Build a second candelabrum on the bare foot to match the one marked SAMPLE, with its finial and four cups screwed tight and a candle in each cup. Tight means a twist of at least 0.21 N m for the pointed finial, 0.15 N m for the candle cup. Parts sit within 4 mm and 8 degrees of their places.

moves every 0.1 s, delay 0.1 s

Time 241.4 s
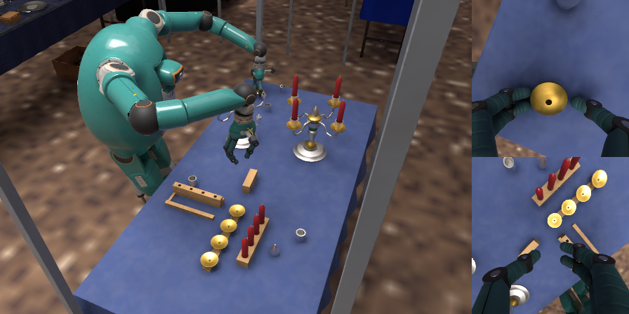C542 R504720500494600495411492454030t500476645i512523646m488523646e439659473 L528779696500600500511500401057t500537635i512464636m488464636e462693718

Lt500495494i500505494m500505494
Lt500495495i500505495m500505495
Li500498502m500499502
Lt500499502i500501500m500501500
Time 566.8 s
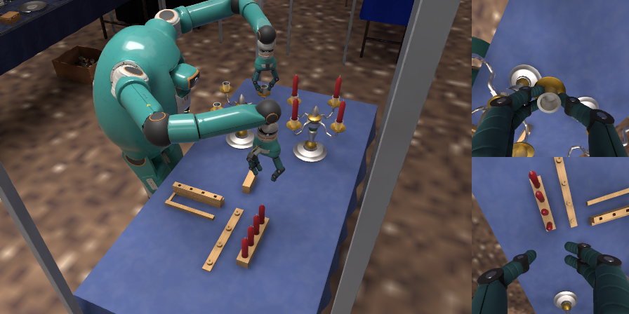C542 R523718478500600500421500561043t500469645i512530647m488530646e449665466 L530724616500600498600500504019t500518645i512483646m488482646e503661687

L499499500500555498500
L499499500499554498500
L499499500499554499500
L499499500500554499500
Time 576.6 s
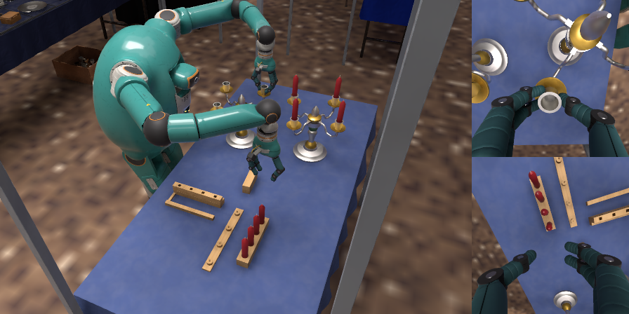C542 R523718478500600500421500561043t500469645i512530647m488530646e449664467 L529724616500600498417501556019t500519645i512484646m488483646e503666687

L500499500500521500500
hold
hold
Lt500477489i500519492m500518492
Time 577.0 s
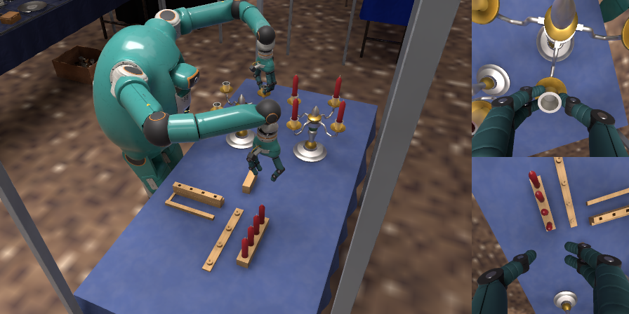C542 R523718478500600500421500561043t500469645i512530647m488530646e449665467 L529724616499600498436501577019t500519645i512484646m488483646e503666687

Lt500492497i500507498m500506498
Lt500501500i500499500m500499500
Lt500502500i500498500m500498500
Lt500502500i500497500m500497500
Lt500503500i500496500m500496500
Lt500506500i500491500m500493500
Li500493500
Lt500503500
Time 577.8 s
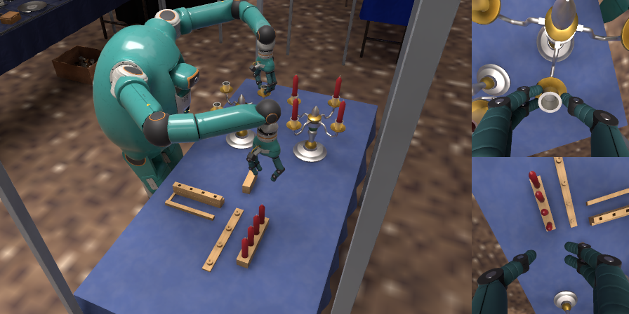C542 R523718478500600500421500561043t500469645i512530647m488530646e449664467 L529724616499600498436501577030t500525645i512479647m488478646e503666687

hold
L500500500500496500500
L500500500500477500500
L500500499500457501500
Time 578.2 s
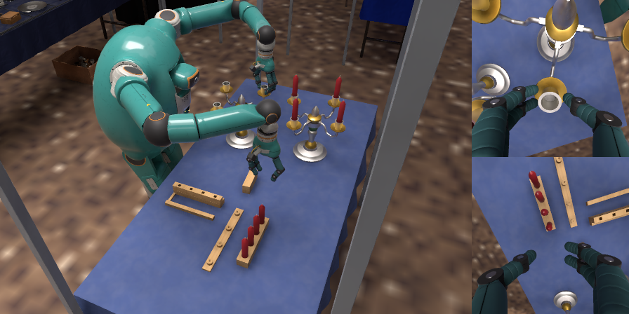C542 R523718478500600500421500561043t500469645i512530647m488530646e449665467 L529724616499600498434501575037t500528645i512474647m488473646e503666687

L500499499500448501500e500495500
L500500499500445501500
L500500500500445501500
L500500500500445502500
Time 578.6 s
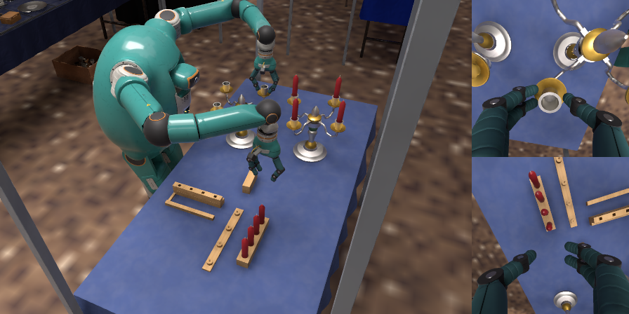C542 R523718478500600500421500561043t500469645i512530647m488530646e449665466 L529724616500600498401500514037t500528645i512474647m488473646e503665687

L501500500500445502500
L501501500501445501500
L500500500501445501500e500494499
L500500500500445501500
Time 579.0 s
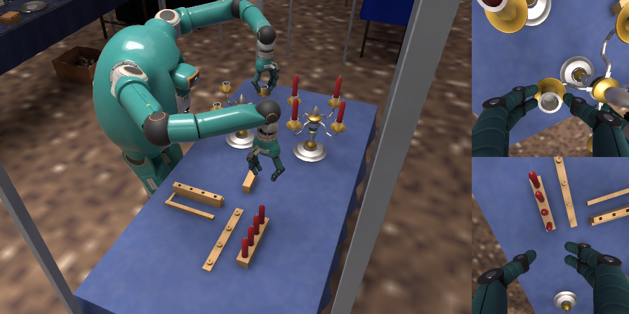C542 R523718478500600500421500561043t500469645i512530647m488530646e449665466 L529724615499600498423498436037t500528645i512474647m488473646e503665687

L500499500500445501500
L500500500500446502500
L500500500501445501500
L500501501501445501500
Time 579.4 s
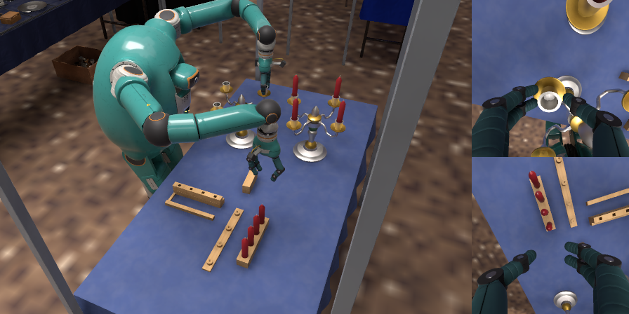C542 R523718478500600500421500561043t500469645i512530647m488530646e449665466 L529724615499600497494497400037t500528645i512474647m488473646e503663687

L500500501500446501500
L501499500500446501500e499494500
L501499500500445501500
L500500500500445501500
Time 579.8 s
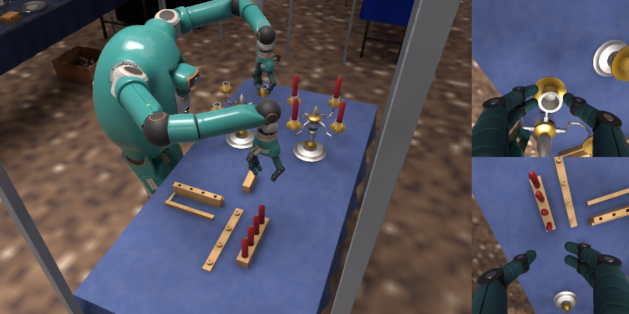C542 R523718478500600500421500561043t500469645i512530647m488530646e449665466 L530724616500600498569499427037t500528645i512474647m488473646e503662687

L499501501500445502500
L500499501500445502500
L500499500501446501500
L500500500501446501500e500493499
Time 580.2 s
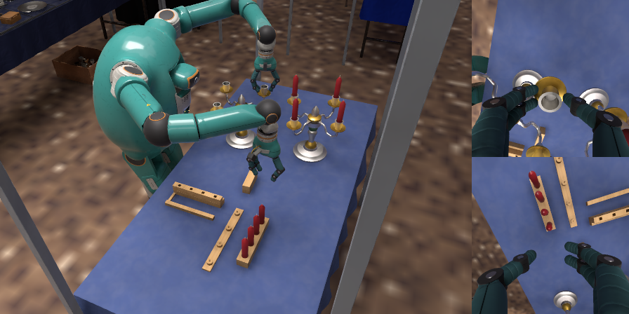C542 R523718478500600500421500561043t500469645i512530647m488530646e449665467 L530724616499600497600501502037t500528645i512474647m488473646e503661687

L500500500500446501500
L500500500500445502500
L500500501500445502500
L500500500500449501500t500497500i500504500m500503500
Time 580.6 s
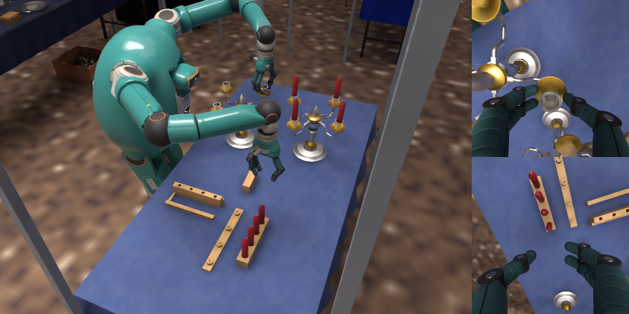C542 R523718478500600500421500561043t500469645i512530647m488530646e449665466 L530724616499600498567502574037t500528645i512474647m488473646e503659687

L499500500500468500500t500496500i500505500m500504500
L499500500500489500500t500496500i500505500
L500500500t500496500i500505500m500504500
L500500500500501500500t500496500i500505500m500504500
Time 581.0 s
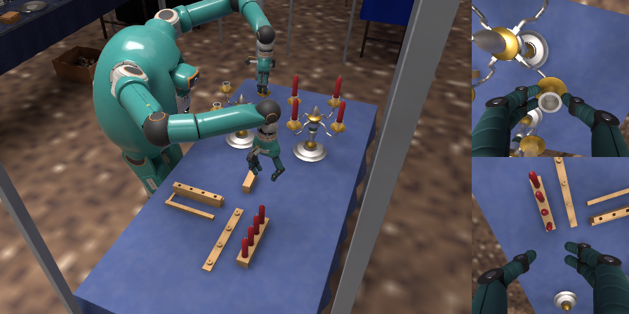C542 R523718478500600500421500561043t500469645i512530647m488530646e449665466 L529724616500600498525502597030t500525645i512478647m488476646e503658687

Lt500496500i500505500m500504500
L500500500500501500500t500501500i500505500m500504500
L500500500500501500500t500501500i500502500m500504500
L500500500500505500500t500499500m500499500
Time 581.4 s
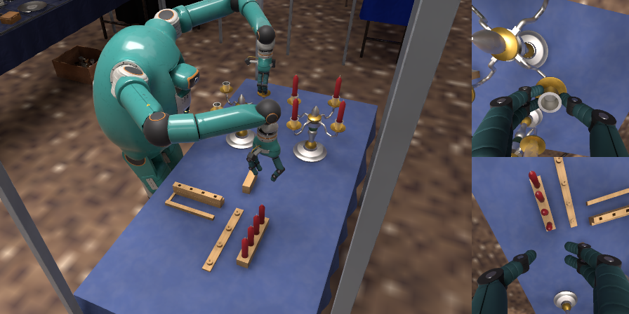C542 R523718478500600500421500561043t500469645i512530647m488530646e449665466 L529724616500600498526502597024t500522645i512482647m488480646e503658687

L501500500500524500500t500487496i500510496m500508497
L501500500500543499500t500476490i500518492m500516493
L501500500500552499500t500472487i500522490m500521492e500501500
L501499499500554499500t500472486i500523490m500521491
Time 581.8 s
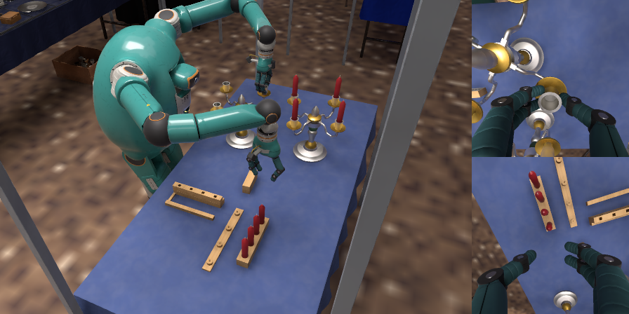C542 R523718478500600500421500561043t500469645i512530647m488530646e449665466 L530724616499600498557502582021t500520645i512484646m488482646e503659687

L501499499500555499500t500471485i500524489m500523490
L501499498499554498500
L500499498499554498500
L500499498499554499500
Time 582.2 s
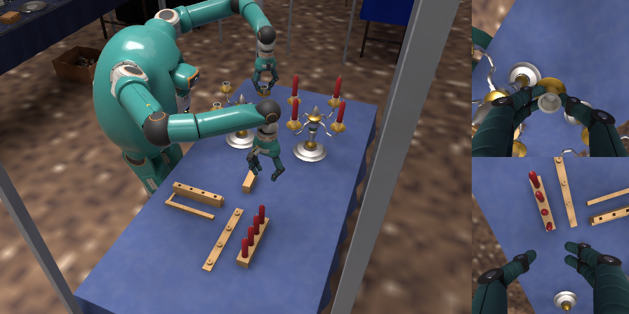C542 R523718478500600500421500561043t500469645i512530647m488530646e449665466 L530724616499600498599501516019t500519645i512484646m488482646e503660687

L500499498500554499500
L499499498499554498500e500500499
L499499498499555498500
L499499498499555499500
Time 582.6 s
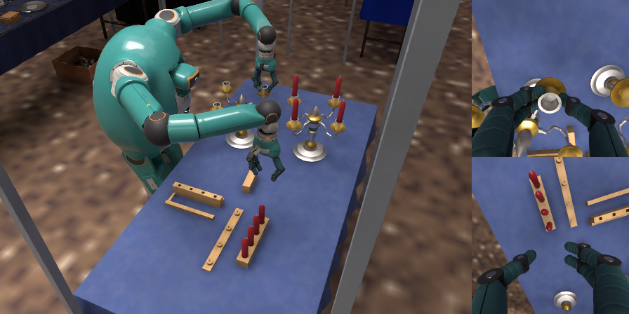C542 R523718478500600500421500561043t500469645i512530647m488530646e449665466 L530724616499600498580499440019t500519645i512484646m488483645e503662687

L499500498500555499500
L498500498499554498500
L498499499499554499500
L498499499499554499500
